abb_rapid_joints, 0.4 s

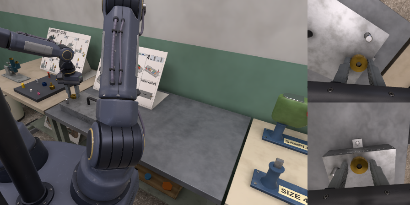R joints -35 44 -17 107 -11 38 140, 420 -56 862, 0 0 -100, -95 31 0, 43. L joints 34 49 44 92 -60 65 -137, 511 256 861, 0 0 -100, -16 99 0, 33. Torso joints 506. Base. Camera -252 -375 1391, 82 22 -53, 27 -96 1
T_ROB_R: MoveAbsJ [-34.8,44.1,-16.5,107.1,-11.5,38.2,139.6], vmax, fine, tool0;
T_ROB_R: g_MoveTo 43.0;
T_ROB_L: MoveAbsJ [33.6,48.8,43.5,92.0,-59.6,64.8,-137.2], vmax, fine, tool0;
T_ROB_L: g_MoveTo 33.0;
Set_torso [505.9];
Set_base [0.0,0.0,0.0];

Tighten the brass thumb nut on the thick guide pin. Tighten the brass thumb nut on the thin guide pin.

T_ROB_R: MoveAbsJ [-34.8,44.1,-16.5,107.1,-11.5,38.2,139.5], vmax, fine, tool0;
T_ROB_L: MoveAbsJ [33.7,48.7,43.5,92.1,-59.5,64.7,-137.0], vmax, fine, tool0;
T_ROB_L: g_MoveTo 43.0;
Set_base [-0.1,-0.1,0.0];
